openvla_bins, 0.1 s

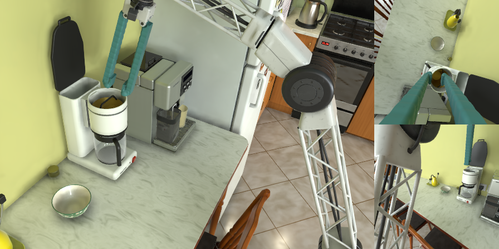R -233 -138 1134, -34 68 65, -90 -44 -1, 38. Camera 1042, 9 -78 -62

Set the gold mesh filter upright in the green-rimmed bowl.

119 128 141 127 133 135 50
